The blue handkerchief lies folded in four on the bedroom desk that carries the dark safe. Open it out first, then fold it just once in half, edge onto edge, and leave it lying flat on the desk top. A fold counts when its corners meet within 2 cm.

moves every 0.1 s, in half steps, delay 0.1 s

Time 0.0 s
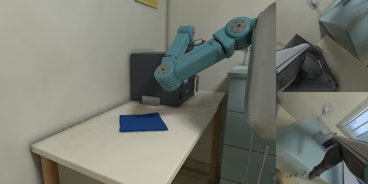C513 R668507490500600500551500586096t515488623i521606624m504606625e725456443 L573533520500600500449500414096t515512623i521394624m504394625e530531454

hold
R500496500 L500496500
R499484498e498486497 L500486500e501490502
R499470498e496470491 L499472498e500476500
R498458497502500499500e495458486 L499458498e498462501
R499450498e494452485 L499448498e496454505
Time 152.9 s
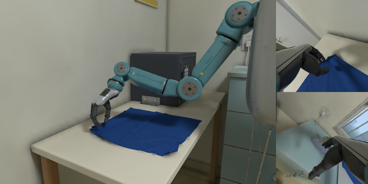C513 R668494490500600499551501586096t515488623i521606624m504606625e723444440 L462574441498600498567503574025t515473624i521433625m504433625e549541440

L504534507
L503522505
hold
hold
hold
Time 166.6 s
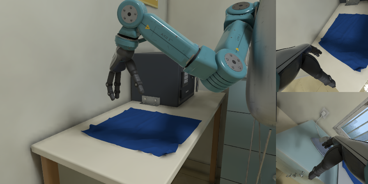C513 R668494490500600499550501586096t515488623i521606624m504606625e723444440 L491533395519596478566471431096t515512623i521394624m504394625e556517385

L506494491
hold
L500500500500500500500
hold
L500500500
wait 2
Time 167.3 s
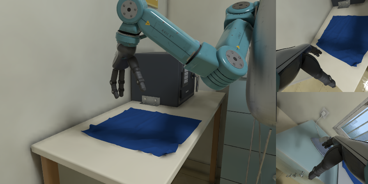C513 R668494490500600500550501586096t515488623i521606624m504606625e723444440 L493531393520595476561469427096t515512623i521394624m504394625e555515384

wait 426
R500498500
R500494500 L500502500
R499488498502500499500e498488497 Le503498501
R499482498e497480495 Le504494499
R499478498e497476495 Le506492498
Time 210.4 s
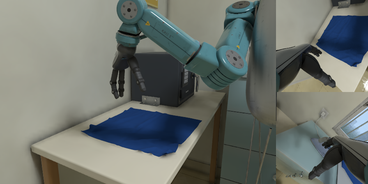C513 R668492489500600500551500586096t515488623i521606624m504606625e723443440 L493532393520595476561469427096t515512623i521394624m504394625e555515384

R500476500e498474494 Le507492500
R501470502e497470492 Le507488500
R500464500e496464491 Le510486500
R499462498e496462491 Le510484500
R500460500e496460491 Le513482501
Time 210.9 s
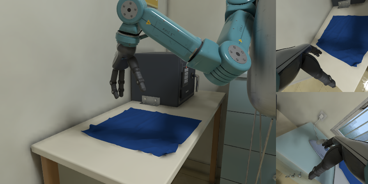C513 R668484489500600500550500586096t515488623i521606624m504606625e722436438 L493532393520595476561469427096t515512623i521394624m504394625e557512384

R501458502e496458491 Le513480501
R500456500e496456491 Le513480501
R499456498e496456491 Le511480502
R500454500e496456491 Le512480504
R501454502e496456491 Le512478504
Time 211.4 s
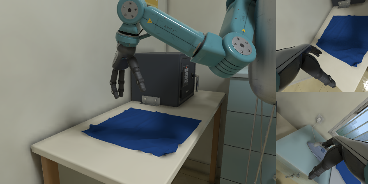C513 R668473489500600500550500586096t515488623i521606624m504606625e721425435 L493532393520595476561469427096t515512623i521394624m504394625e560507384

R501456502e497458492 Le512476504
R500458500e497458492 Le512474504
R500460500e497458492 L501500502e511474505
R500462500e498460494 Le511474505
R500466500e498462497 Le509474506
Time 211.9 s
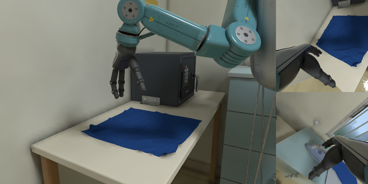C513 R668462489500600500550500586096t515488623i521606624m504606625e720413433 L493532393520595476561469427096t515512623i521394624m504394625e562500385

R500470500e498468497 Le508476504
R500476500e498474497 Le505482504
R501480502e498480497 Le504486502
R501484502e499484498 L500498500
R500488500e499488498
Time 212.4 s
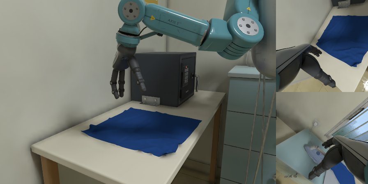C513 R668455490500600500550500586096t515488623i521606624m504606625e720406432 L493532393520595476561469427096t515512623i521394624m504394625e564495386

hold
R500498500
hold
hold
hold
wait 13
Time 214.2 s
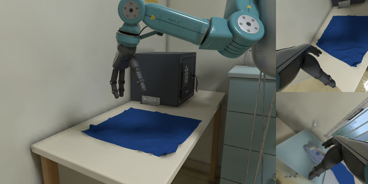C513 R668454490500600500550500586096t515488623i521606624m504606625e720404432 L493532393520595476561469427096t515512623i521394624m504394625e564494386

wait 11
Le495512518
Le491524537
Le488528549
L503504501500502500500t500492501i500507501m500503500e488526549
L513518501503514501500t500487501i500513501m500509500e500522539
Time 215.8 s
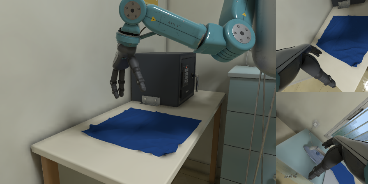C513 R668454490500600500550500586096t515488623i521606624m504606625e720404432 L493532393519595476561470427096t515512623i521394624m504394625e563498392

L524536500507528503500t500484501i500515501m500512500e514520527
L530546499511536505500t500487500i500513500m500512500e519518521
L532548498512536504500t500487500i500513500m500512500e518516519
L532546498512536504500t500486500i500512500m500512500e514512517
L532546498512536504500t500486500i500512500m500512500e513510515
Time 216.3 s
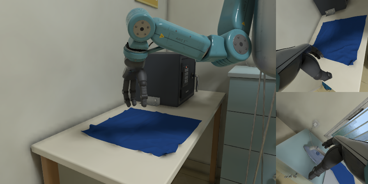C513 R668454490500600500550500586096t515488623i521606624m504606625e720404432 L499541393511597480540478411061t515490624i521417625m504412625e565503400

L530546499512536504500t500489500i500512500m500512500e509508513
L530546499512536504500t500491500i500510500m500512500e505506511
L530548499512536504500t500498500i500505500m500511500e502506511
L530548499512534504500t500498500i500503500m500505500e501504509
L532550500509526503500t500501500i500501500m501500500e506504508
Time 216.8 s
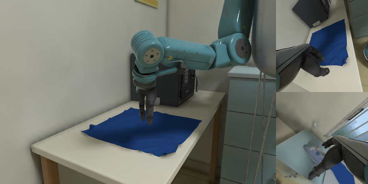C513 R668454490500600500550500586096t515488623i521606624m504606625e720404432 L507554393502599489511489401031t515477624i521431625m504430625e568505403

L533554502508518502500t500491498i500507498m500502499e511504505
L534560501508508502500t500499500i501500500m500502500e514504503
L534562501507500500500t500494499i500503499
L536562502507498500500t501487497i500507498m500505499
L533558502507498500500t500501501i500498501m500501500
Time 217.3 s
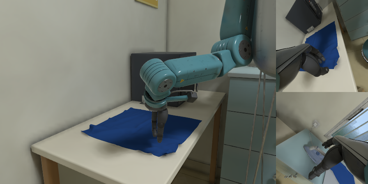C513 R668454490500600500550500586096t515488623i521606624m504606625e720404432 L515569394500600497500497400023t515472624i521435624m504432625e570506404

L521538503m500499500
L508514502503500501500
hold
L499500498500500500500
hold
L500500500
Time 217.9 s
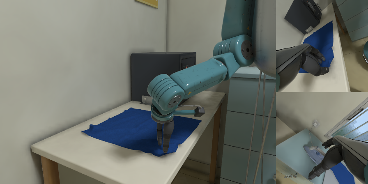C513 R668454490500600500550500586096t515488623i521606624m504606625e720404432 L519575394500600501501501400026t515474625i521433626m504432625e572506404

L500504500
L500514500500498500500
L498522501
L498526501500496500500
L499520498
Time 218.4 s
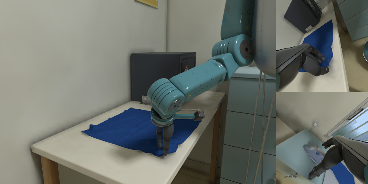C513 R668454490500600500550500586096t515488623i521606624m504606625e720404432 L519579394500600501502501400026t515474625i521433626m504432625e571506404

hold
L500502500
hold
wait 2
L500502500
hold
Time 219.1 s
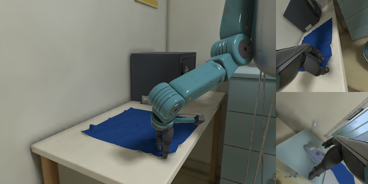C513 R668454490500600500550500586096t515488623i521606624m504606625e720404432 L519581394500600501503501400026t515474625i521433626m504432625e570505404

L500504500
hold
L500504500
L498504501
hold
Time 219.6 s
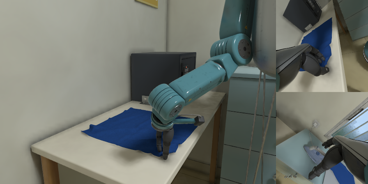C513 R668454490500600500550500586096t515488623i521606624m504606625e720404432 L519581394500600501503501400026t516474625i521433626m504432625e569505403

hold
Lt499501499
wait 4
L502504499502500499500i499499499
hold
L500502500503500501500i500500499
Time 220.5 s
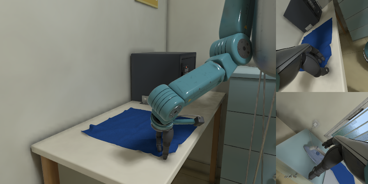C513 R668454490500600500550500586096t515488623i521606624m504606625e720404432 L519581394500600502503502400027t515474624i521433625m504432625e569505403

Lt501495500i500505500m500502500
L500504500t501488498i500510499m500504499
Lt502480494i500514497m500507498
Lt499503501i500495501m500498501
Lt499511503m500496501
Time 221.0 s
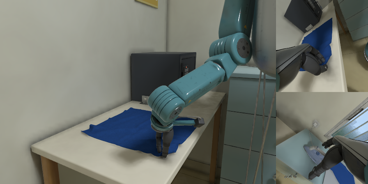C513 R668454490500600500550500586096t515488623i521606624m504606625e720404432 L519582394500600503503503400005t517461621i521444623m504437624e568505403

L502500499m500494502
Lt499509502i500494501
Lt499508501i500498500m500499500
L502504499t499509501
Lt500498501i500505500m500505500
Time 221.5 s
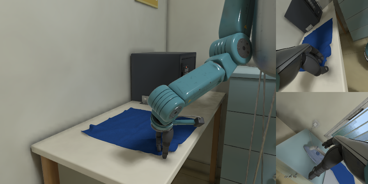C513 R668454490500600500550500586096t515488623i521606624m504606625e720404432 L518581394500600503503503400024t515471624i521431625m504431625e568505403

Lt500498501
Lt500497501i500505500m500505500
L503504501t500496500i500506500m500505500
Lt500495500i500505500m500505500
Lt500495500i500506500m500505500
